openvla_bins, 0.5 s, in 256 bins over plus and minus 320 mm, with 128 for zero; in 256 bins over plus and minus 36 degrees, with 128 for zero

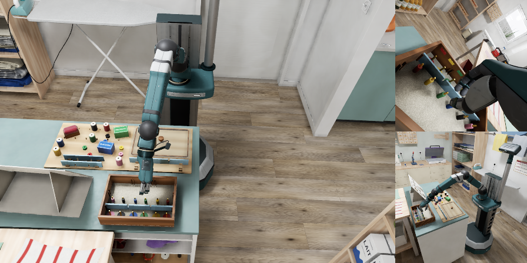R -211 225 1195, -23 73 64, 6 67 -74, 16, tips 15 31 125, 21 62 125, 4 63 125. Base. Camera 1133, 6 -68 -73

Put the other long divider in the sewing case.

138 102 154 137 126 125 58 128 127 128 128 129 128 128 129 128 128 128 128
